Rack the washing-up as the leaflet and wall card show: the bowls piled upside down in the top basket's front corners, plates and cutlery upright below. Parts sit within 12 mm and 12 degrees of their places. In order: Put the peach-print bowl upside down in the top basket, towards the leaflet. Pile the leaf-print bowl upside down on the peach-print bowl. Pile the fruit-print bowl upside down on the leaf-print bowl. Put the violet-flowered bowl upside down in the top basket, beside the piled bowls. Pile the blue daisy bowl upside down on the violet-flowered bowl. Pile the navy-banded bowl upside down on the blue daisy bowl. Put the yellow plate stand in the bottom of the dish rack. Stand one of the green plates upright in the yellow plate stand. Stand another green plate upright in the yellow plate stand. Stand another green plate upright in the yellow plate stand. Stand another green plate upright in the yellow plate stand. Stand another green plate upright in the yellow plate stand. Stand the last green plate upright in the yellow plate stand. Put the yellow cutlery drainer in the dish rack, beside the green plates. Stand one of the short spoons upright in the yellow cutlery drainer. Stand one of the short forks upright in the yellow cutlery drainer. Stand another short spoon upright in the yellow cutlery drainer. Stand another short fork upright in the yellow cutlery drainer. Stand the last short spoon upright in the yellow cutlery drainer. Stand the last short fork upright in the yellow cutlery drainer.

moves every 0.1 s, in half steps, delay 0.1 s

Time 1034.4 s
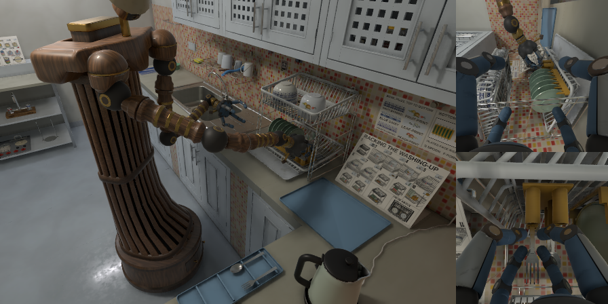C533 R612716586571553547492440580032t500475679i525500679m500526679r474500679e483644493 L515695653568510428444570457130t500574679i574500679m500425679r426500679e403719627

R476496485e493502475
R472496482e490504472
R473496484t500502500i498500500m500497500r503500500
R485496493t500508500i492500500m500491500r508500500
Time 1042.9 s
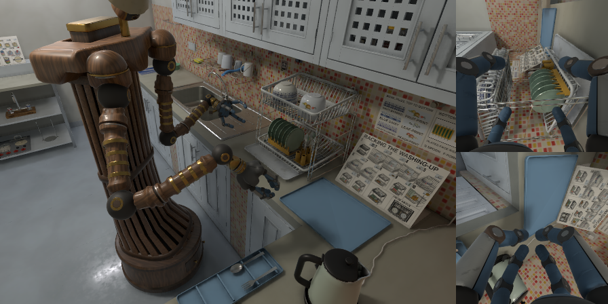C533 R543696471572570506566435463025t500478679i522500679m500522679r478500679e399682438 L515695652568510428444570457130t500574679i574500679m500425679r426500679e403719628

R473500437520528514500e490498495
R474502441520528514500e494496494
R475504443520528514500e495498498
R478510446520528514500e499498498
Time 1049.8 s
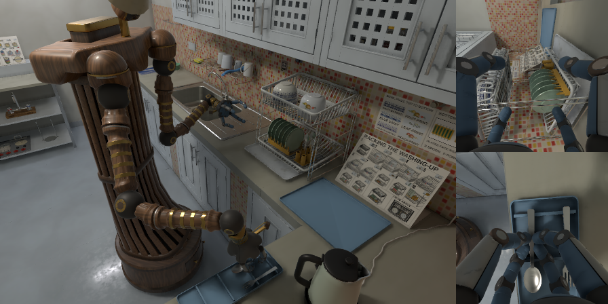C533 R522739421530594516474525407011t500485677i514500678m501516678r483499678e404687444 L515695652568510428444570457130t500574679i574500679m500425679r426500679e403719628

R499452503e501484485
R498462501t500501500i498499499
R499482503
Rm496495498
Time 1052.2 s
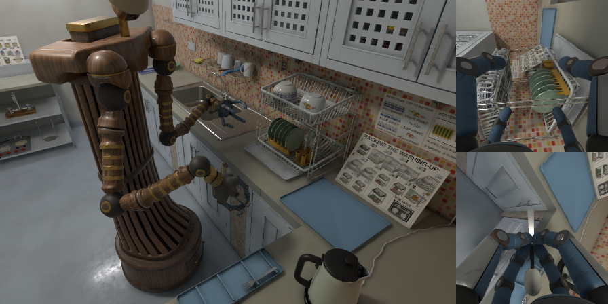C533 R516709474564576514554469422010t500487677i513500677m501516677r483498678e378704463 L515695653568510428444570457130t500574679i574500679m500425679r426500679e403719628

R507492572479476482500e488508515
R508494574477476483500e491506510
R506492575477478483500e494504506
R504492575477478483500
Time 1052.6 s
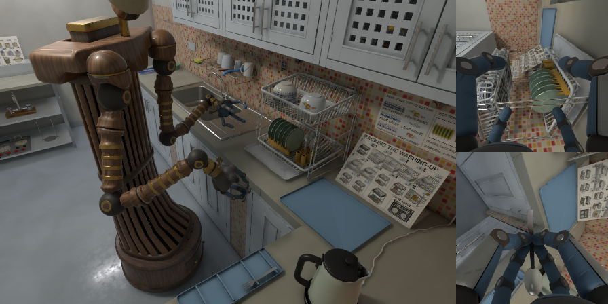C533 R518707490571569514561449440009t500487677i512501677m502516677r484498678e376705465 L515695653568510428444570457130t500574679i574500679m500425679r426500679e403719628

R504492575477476483500
R508494574477476483500
R511494572477476483500
R514492574475476484500
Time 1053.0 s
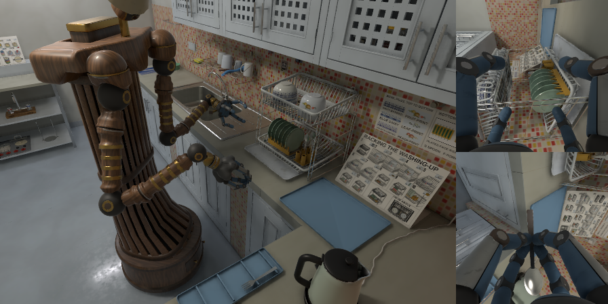C533 R520705506577562515562432462009t500487677i512501677m502516677r484498678e377705465 L515695653568510428444570457130t500574679i574500679m500425679r426500679e403719628

R520492572475476484500
R526492571476478485500
R532492571476478485500
R537492574476476485500
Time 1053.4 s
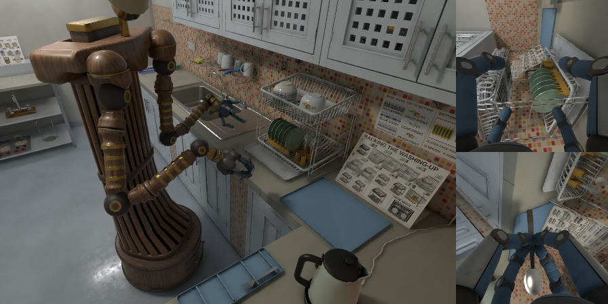C533 R525704523581556517558420488009t500487677i512501677m502516677r484498678e387705465 L515695653568510428444570457130t500574679i574500679m500425679r426500679e403719628

R541492572476476485500
R544492567474476486500
R547490564474476488500
R552488562474478488500
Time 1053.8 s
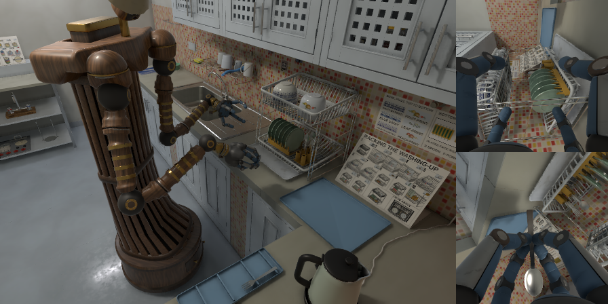C533 R536702538582552522550415515009t500487677i512501677m502516677r484498678e403703465 L515695653568510428444570457130t500574679i574500679m500425679r426500679e403719628

R556488561474478488500
R560490559475478490500
R564492560475478490500e600454494
R567494561474476488500e600446495
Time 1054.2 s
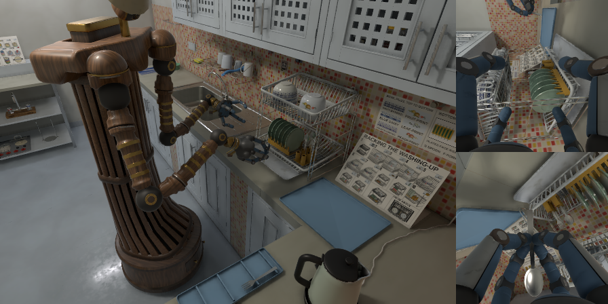C533 R549701552582551525539417540009t500487677i512501677m502516677r484498678e424695465 L515695653568510428444570457130t500574679i574500679m500425679r426500679e403719627

R568496558472476489500e601442502
R570496558473478491500e601438510
R571496559473478491500e598434518
R568496558475476490500e590432520
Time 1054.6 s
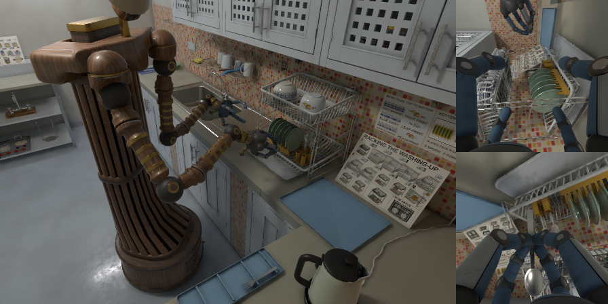C533 R565700566581551529524426563009t500487677i512501677m502515677r484498678e447681467 L515695653568510428444570457130t500574679i574500679m500425679r426500679e403719627

R569498556478474491500e585430522
R576504551483472494500e580428526
R582508549490472495500e577424530
R585510546497470497500
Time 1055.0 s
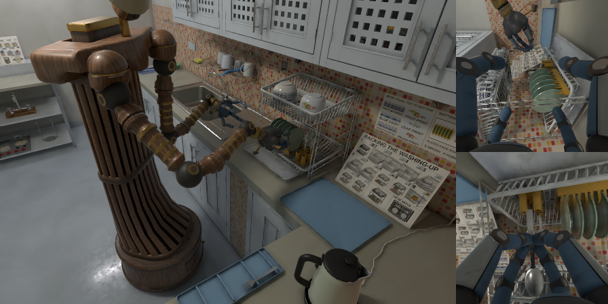C533 R582702580577552537506437577009t500487677i512501677m502515677r484498678e465666473 L515695653568510428444570457130t500574679i574500679m500425679r426500679e403719627

R578510540500474500500
R563506528502486499500
R543500518
R519498506
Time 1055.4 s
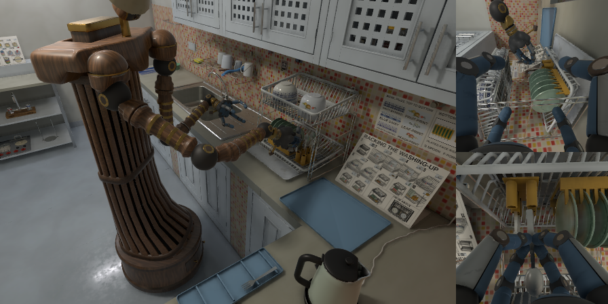C533 R598705589572551548493437578009t500487677i512501677m502515677r484498678e476655482 L515695653568510428444570457130t500574679i574500679m500425679r426500679e403719627

hold
Ri499499499m498498499r504502498
Rr503502498
hold
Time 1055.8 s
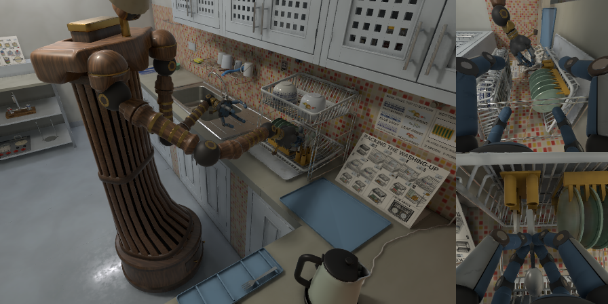C533 R599704590572551548493437577009t500487677i512500677m502516677r484498678e476654483 L515695653568510428444570457130t500574679i574500679m500425679r426500679e403719627

Rt500500501i499500500
R496498495
hold
Rr503502499
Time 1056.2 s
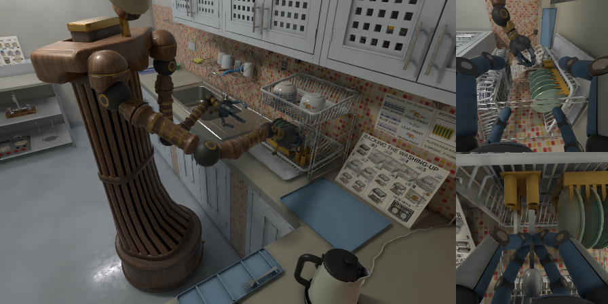C533 R599704589572551548494437577009t500487678i512500677m502516677r484498678e476655482 L515695653568510428444570457130t500574679i574500679m500425679r426500679e403719627

hold
hold
R499504504496498501500
R503510509495496504500
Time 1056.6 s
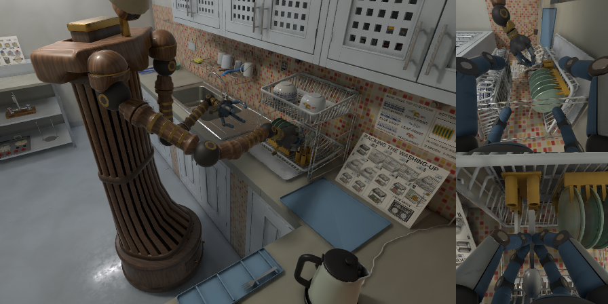C533 R599705589571551548494437578009t500487678i512500677m502516677r484498678e476654483 L515695653568510428444570457130t500574679i574500679m500425679r426500679e403719627

R497498499500500500500
hold
R494494494
hold
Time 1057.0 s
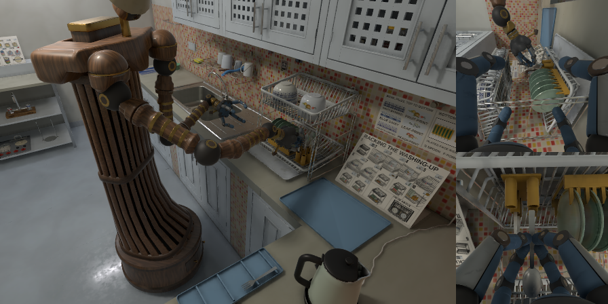C533 R599705590571552547494438578009t500487678i512500677m502516677r484498678e476654483 L515695653568510428444570457130t500574679i574500679m500425679r426500679e403719627

hold
hold
Rt500500499
Ri498500499m498497499r504502498
R497498499t500501499i497500498
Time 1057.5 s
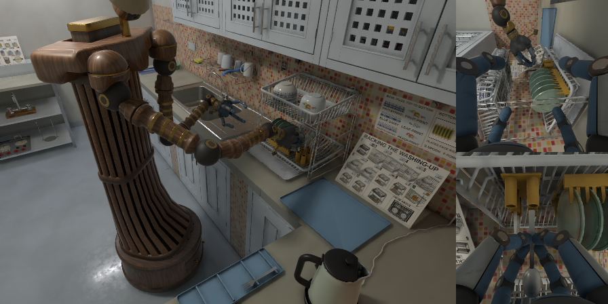C533 R599705590571552547493438578009t500487677i512500677m502516677r484498678e476654483 L515695653568510428444570457130t500574679i574500679m500425679r426500679e403719627

R497504503
R497512510m498496498r504502498
R496514512498498501500
R495514510
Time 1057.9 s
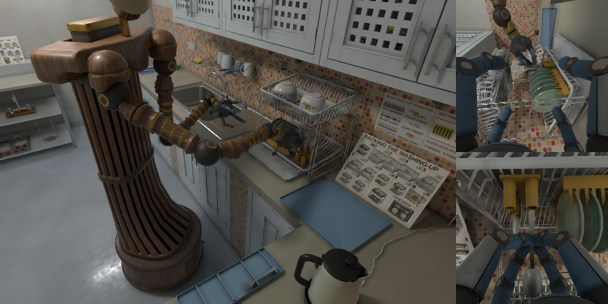C533 R599707591571552548493438578009t500487677i511500677m502516678r484498678e477654485 L515695653568510428444570457130t500574679i574500679m500425679r426500679e403719627

R494512500
R489512493
R485510488
R485510488
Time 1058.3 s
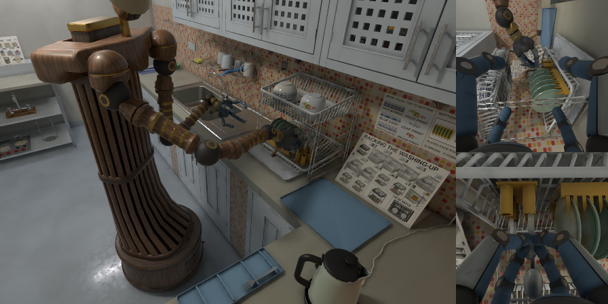C533 R598710592570553548493438578009t500487677i511500676m502516678r484498678e475657484 L515695653568510428444570457130t500574679i574500679m500425679r426500679e403719627

R489512493
R493518498
R497524499
R500524500i499500499m498497498
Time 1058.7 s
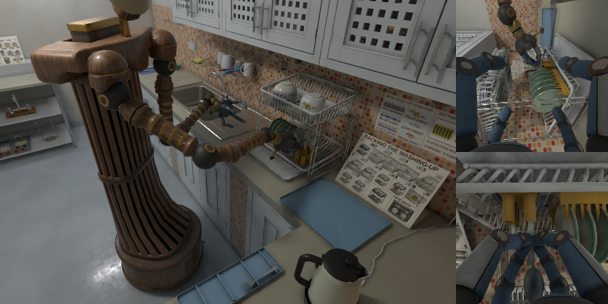C533 R596714590570553548493438578009t500487677i511500676m502516678r484498678e474659484 L515695653568510428444570457130t500574679i574500679m500425679r426500679e403719627

R500514500t500497501i503500501m498500500r500502499
Rt500491502i510500502m498506501r494502501
Rt500488502i513500502m498509501r490502501
Rt500490501i512500502m498509501r491502501
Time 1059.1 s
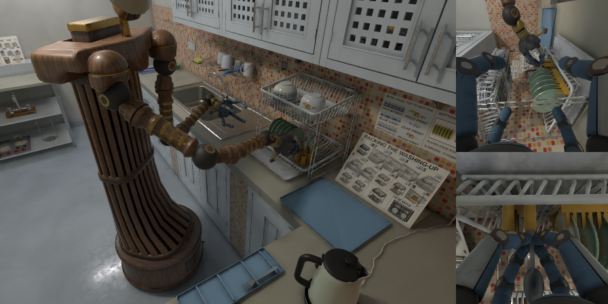C533 R597717591570553548493438578017t500482678i516500678m501519678r481499678e474660485 L515695653568510428444570457130t500574679i574500679m500425679r426500679e403719627

hold
hold
Rm500501500
hold
hold
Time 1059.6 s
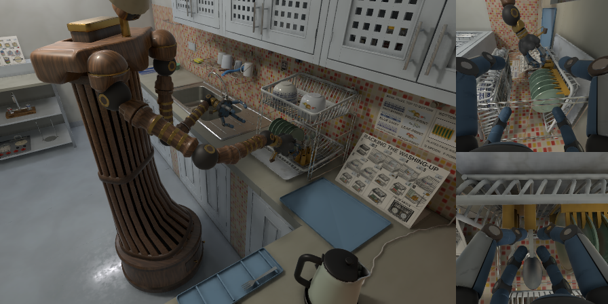C533 R597717590570553548493438578032t500474679i526500679m500526679r474500679e474660485 L515695653568510428444570457130t500574679i574500679m500425679r426500679e403719627

R494496496
R484496491
R473498484
R470498483
R477496485t500503500i496500500m500497500r504500500
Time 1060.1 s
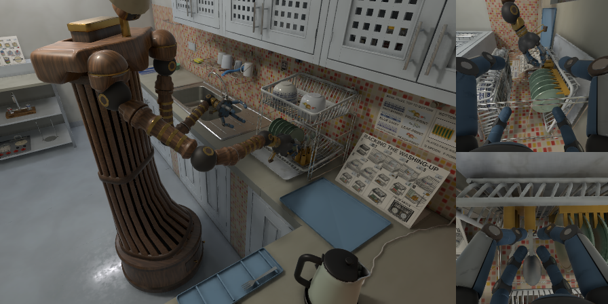C533 R593717588570553547493438579032t500474679i526500679m500526679r474500679e471663481 L515695653568510428444570457130t500574679i574500679m500425679r426500679e403719627

R488492491t500509500i490500500m500491500r509500500
R499486496497500499500t500512500i488500500m500488500r512500500
R502482499497502499500t500503498i494500497m500495497r506500497
R500484500497502499500t500501500i497500499m500498500r503500499
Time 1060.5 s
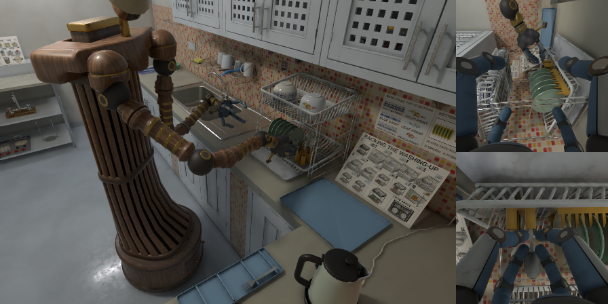C533 R592715587571553547493439579015t500484679i517500680m500518679r482500680e470662479 L515695653568510428444570457130t500574679i574500679m500425679r426500679e403719627

R497490499t500501500i498500499m500499500r501500499
Rt500505499i494500499m500495499r505500499
Rt500501500i499500500m500499500r501500500
Rt500501500i499500500m500498500
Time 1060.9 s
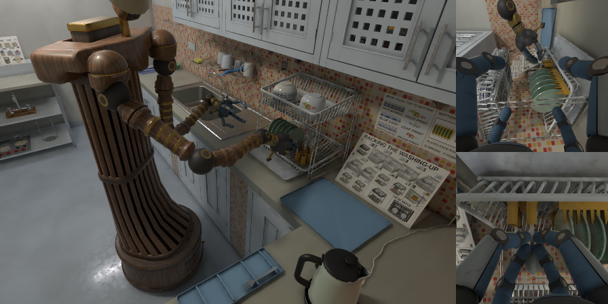C533 R592714587571553546493440580010t500486678i513500678m500515678r486500678e470662479 L515695653568510428444570457130t500574679i574500679m500425679r426500679e403719627

Rt500500501i501500501r500500501
R503498501t500504498i494500497m500495497r505500498
R506498504t500511494i484500491m500484491r516500491
R511498507t500502499i498500499m500497499r502500499
R515498507t500506497i491500495m500490495r509500495
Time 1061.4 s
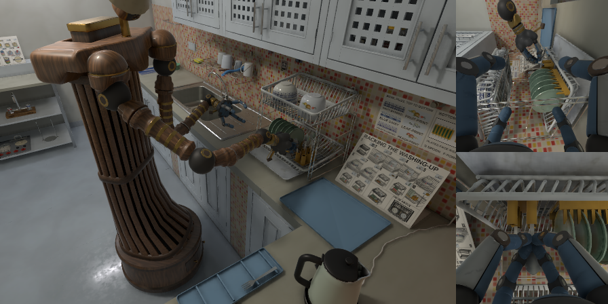C533 R593714588571553546493440580003t500488677i510500677m500511677r489500676e472661481 L515695653568510428444570457130t500574679i574500679m500425679r426500679e403719627

R516498509t500511493i484500489m500483489r516500489e516486520
R514498510t500512493i482500489m500481489r518500489e516486520
R512496509t500499500i499500500m500499500r500500501e513490519
R509498507t500504498i493500496m500493496r506500497e510492516
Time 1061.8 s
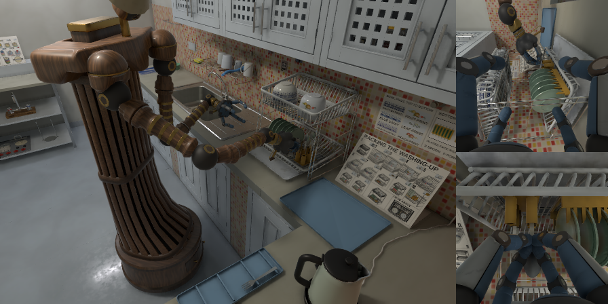C533 R597714590571553546493440580002t500489677i510500676m500510676r490500676e474659485 L515695653568510428444570457130t500574679i574500679m500425679r426500679e403719627

R506498504t500509495i486500492m501486491r513500492e507496514
R505498502i486500491m501486491e506496511
R501498504t500508496i488500493m501488493r512501493e505496509
R501496502t500498502i504500502m500503502r497501502e505496507
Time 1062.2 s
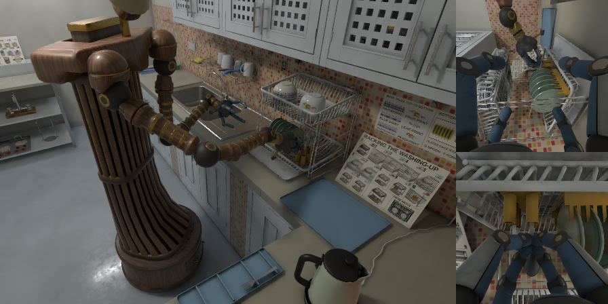C533 R599714591571553546493440580002t500489677i510500677m500511677r490499676e476658487 L515695653568510428444570457130t500574679i574500679m500425679r426500679e403719627

Re502496506
hold
Rr499500501
hold
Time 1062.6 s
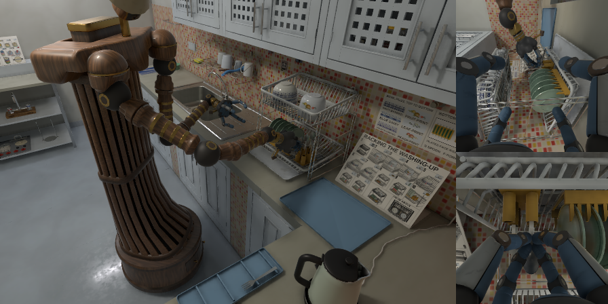C533 R600714591571553546493440580008t500486679i513500678m500514679r487500678e476658487 L515695653568510428444570457130t500574679i574500679m500425679r426500679e403719627

hold
R498498501
R501498502
hold
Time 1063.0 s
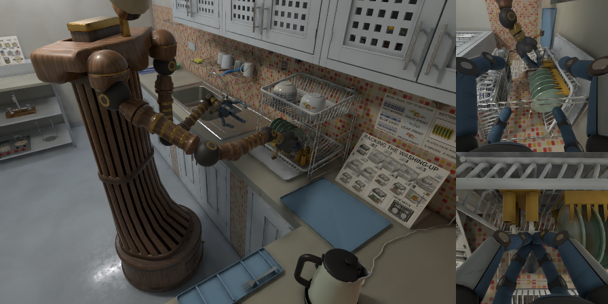C533 R600714592571553546493440580008t500486679i513500678m500514679r486500679e476658488 L515695653568510428444570457130t500574679i574500679m500425679r426500679e403719627

R500496500
hold
R500496500
hold
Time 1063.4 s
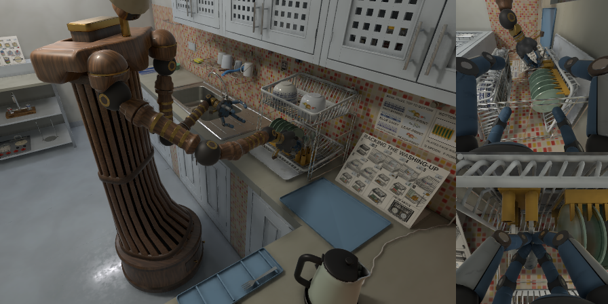C533 R600714592571553546493440580008t500486679i513500678m500514679r486500679e476657488 L515695653568510428444570457130t500574679i574500679m500425679r426500679e403719627

R494496496
R481498488
R465494479t500497500i504500501m500503501r497500500
R450482469t500491500i509500501m500509501r492500500
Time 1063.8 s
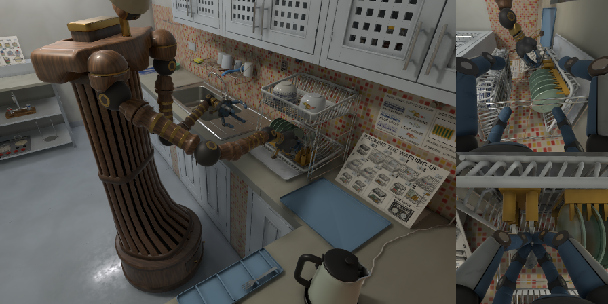C533 R598713591571553546493440580008t500486679i513500678m500514679r486500679e474659484 L515695653568510428444570457130t500574679i574500679m500425679r426500679e403719627

R444470463t500492500i508500500m500508500r492500500
R439462461e470502436
R442464464e472496440
R465478479e484496468
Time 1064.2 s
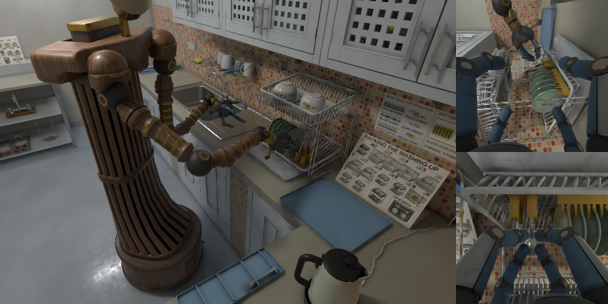C533 R586707582572553546493440580023t500478679i521500679m500521679r479500679e466661470 L515695653568510428444570457130t500574679i574500679m500425679r426500679e403719628

R489492493e499494492
Re504494501
hold
R501500502t500497500i503500500m500503500r497500500
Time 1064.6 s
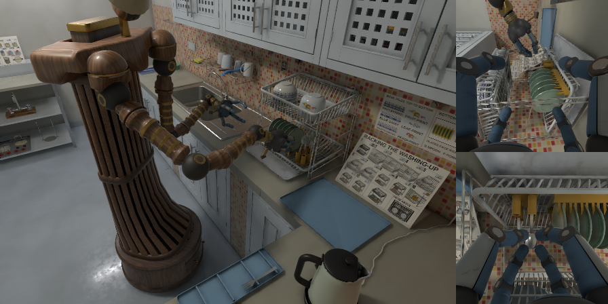C533 R583705581571553546493440580024t500478679i522500679m500522679r478500679e466661469 L515695653568510428444570457130t500574679i574500679m500425679r426500679e403719628

R517512513496500508500
R535524521495500515500
R542528527493500515500t500498500i502500500m500502500r498500500
R541532525493500515500
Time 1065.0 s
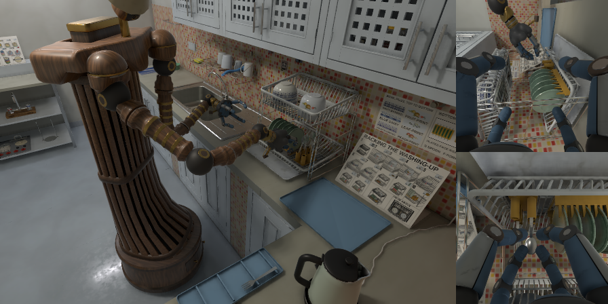C533 R589710584567559544498442581029t500475679i524500679m500524679r475500679e474654477 L515695653568510428444570457130t500574679i574500679m500425679r426500679e403719627

R539528526493500515500
R538520522495500515500
R530508519496500508500
R522502513
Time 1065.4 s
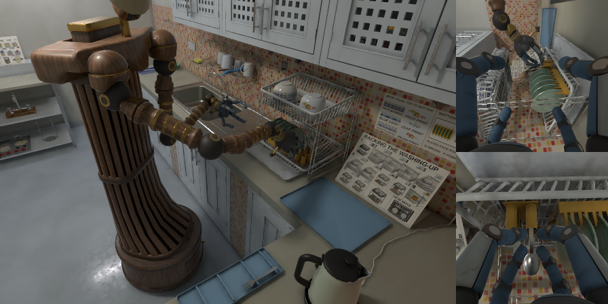C533 R598716590560568542504445584031t500474679i525500678m500525679r475500679e482647491 L515695653568510428444570457130t500574679i574500679m500425679r426500679e403719627

R519498512e515486535
R517496511
R512496509
R506498506
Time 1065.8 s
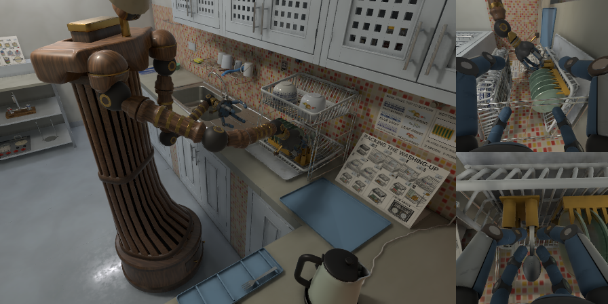C533 R603716593560568542504446584031t500474679i525500678m500525679r474500679e484645496 L515695653568510428444570457130t500574679i574500679m500425679r426500679e403719627

R504498499
R499498498500500500500
hold
Rt500504500i497500500m500497500r503500500
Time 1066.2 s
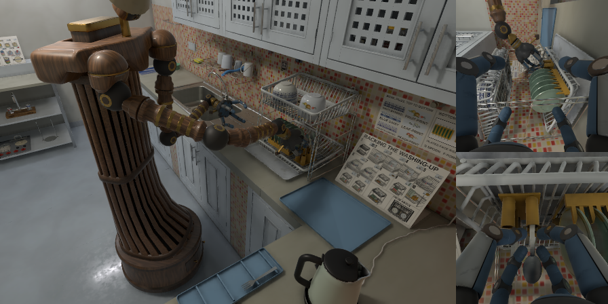C533 R604716593560568541504446584031t500474679i525500678m500525679r474500679e484645497 L515695653568510428444570457130t500574679i574500679m500425679r426500679e403719627

Rt500505500i496500500m500495500r505500500
Rt500505500i496500500r505500500
Rt500505500i495500500m500495500r505500500
Rt500505500i495500500m500495500r505500500
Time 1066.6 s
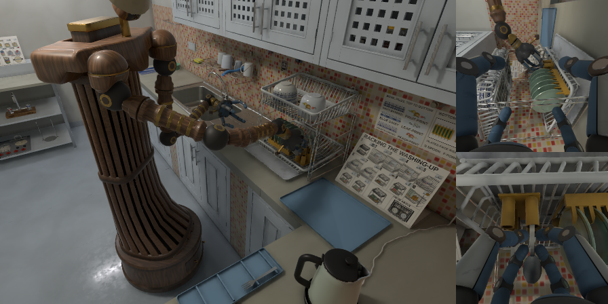C533 R604716594560568541504446584021t500480679i521500679m500521679r479500679e484645497 L515695653568510428444570457130t500574679i574500679m500425679r426500679e403719627

Rt500505500i495500500m500495500r505500500
Rt500506500i495500500m500495500r506500500
Rt500506500i495500500m500494500r506500500
Rt500502499i495500500m500499499r501500499
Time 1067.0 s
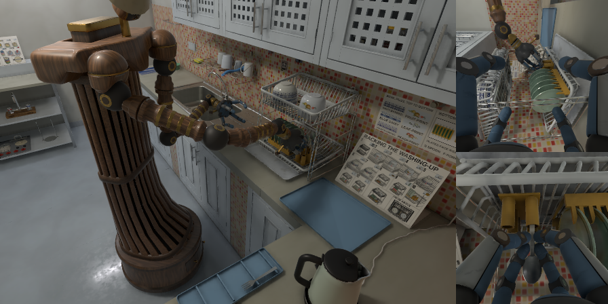C533 R604716593560568541504446584012t500486680i516500679m500517680r484500680e484645497 L515695653568510428444570457130t500574679i574500679m500425679r426500679e403719627

Rt500500499i495500500
Rt500504498i497500498m500494497r506500497
Rt500507497i495500496m500490496r511501496
Rt500506498i496499497m500491497r510501497
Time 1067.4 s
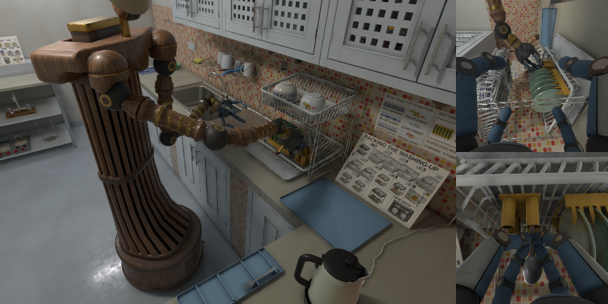C533 R604716593560569541504446584010t500487679i514501679m501516680r485499680e484645497 L515695653568510428444570457130t500574679i574500679m500425679r426500679e403719627

Rm499492497r508501497
Ri495498497m497492496
Rr507501496
hold
Ri495497497
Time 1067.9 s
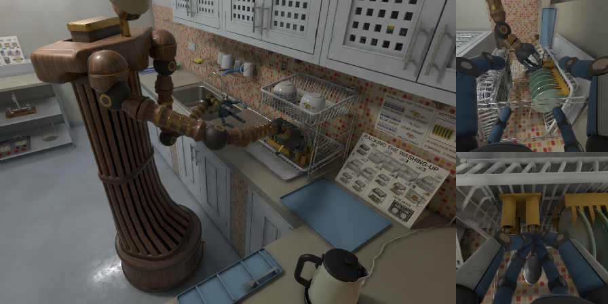C533 R604716593560568541504446584009t500487679i514501678m501516680r486499680e484645497 L515695653568510428444570457130t500574679i574500679m500425679r426500679e403719627

R496498499t500505497
Rr508502496
Ri494497497
hold
hold
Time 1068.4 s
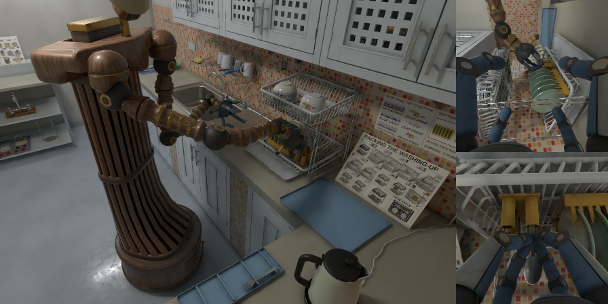C533 R604716594560569541504446584009t500487679i514501678m501516680r486499680e484645497 L515695653568510428444570457130t500574679i574500679m500425679r426500679e403719627

R495496498501500497500
R495494498502500495500
R494492496504500492500t500505498i495496497m496492496r508503496
R492494496505500490500
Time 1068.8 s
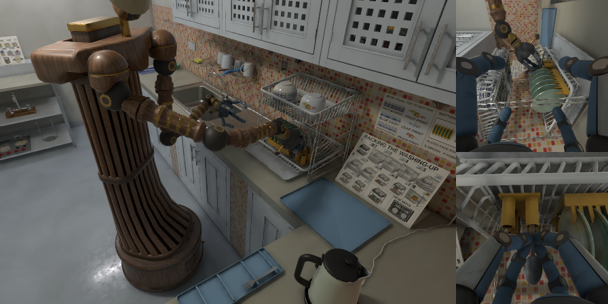C533 R603716593562567542502445584008t500487679i514501678m501515680r486499680e483646495 L515695653568510428444570457130t500574679i574500679m500425679r426500679e403719627

R492496496506502487500i496500498r508502496
R491498499505500485500
R492498496504500488500
R495498498505500490500
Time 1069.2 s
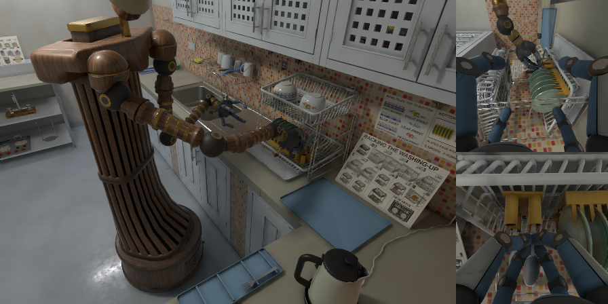C533 R602715593567559544497442582007t500489679i511499677m501516680r487500679e480652492 L515695653568510428444570457130t500574679i574500679m500425679r426500679e403719627

R496498499505500492500
R495498498502500493500i498500499r506503497
hold
hold
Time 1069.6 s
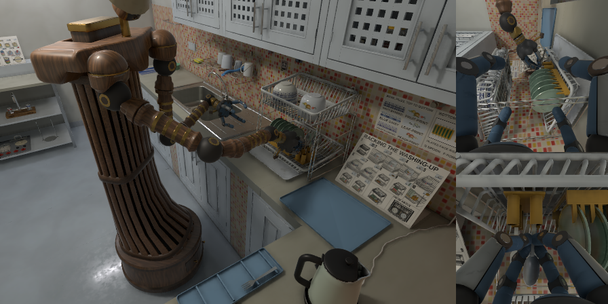C533 R602715593570555545494441581007t500489679i511500677m500516680r487500679e478656491 L515695653568510428444570457130t500574679i574500679m500425679r426500679e403719627

R499498498502500499500
hold
R497498499500494500500
R497494499497484499500
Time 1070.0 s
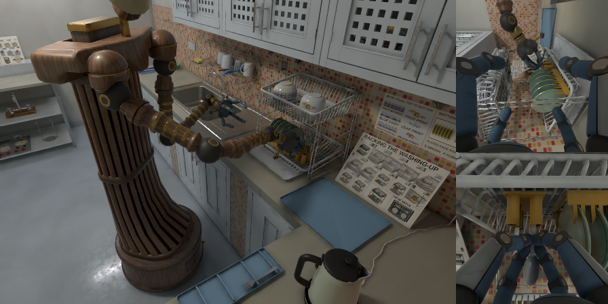C533 R602715593570555546494441580007t500489679i511500677m500516680r487500679e478655490 L515695653568510428444570457130t500574679i574500679m500425679r426500679e403719627

R497492497497478499500e527432492
R496494499497476499500e534412500
R496494499497478499500e536404510
R495496498498484501500
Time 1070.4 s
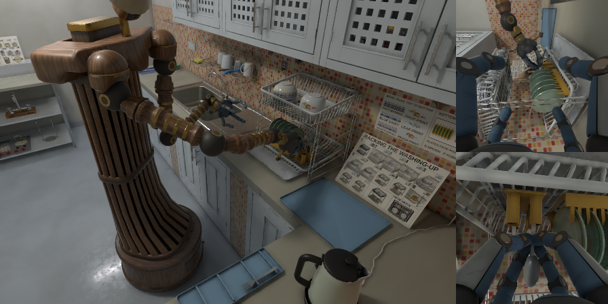C533 R602715593563555555480443579007t500489679i510499677m500516680r487501679e484639490 L515695653568510428444570457130t500574679i574500679m500425679r426500679e403719627

R496494495500490500500
R499492496499492498500e508474510
R499494496497492499500e499512504
R493496498500490500500
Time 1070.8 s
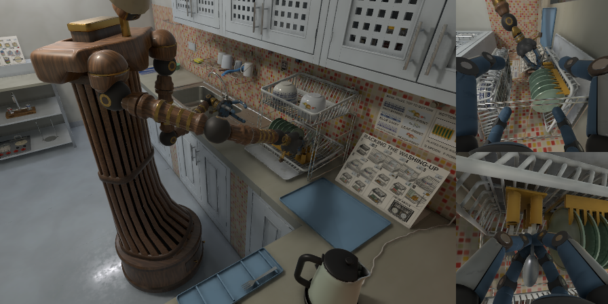C533 R603714593559555559474444578007t500489678i510500677m500516680r487501679e487633491 L515695653568510428444570456130t500574679i574500679m500425679r426500679e403719627

R493496498500486500500
R499494496501482497500
R499496498501478497500
R501500496501474497500
